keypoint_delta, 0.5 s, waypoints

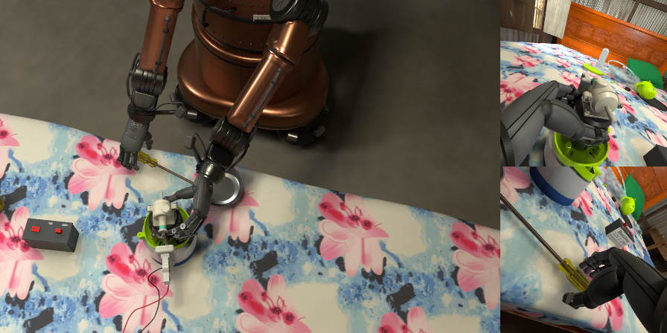R -255 1258 664, 1 100 0, -48 0 -88, 49, tips 13 8 105, 17 70 106, 3 70 105, -10 71 102. L -163 1136 454, -87 35 -35, -37 1 93, 56, tips 13 -4 106, 18 -71 105, 4 -72 106, -10 -76 102. Camera 1273, 1 89 45, 100 -1 0

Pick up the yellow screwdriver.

R499502502497500496502500504t500503500i500498500m500497500r500497500 L500500500505499487494500514t503458491i500526495m500512498r501507500
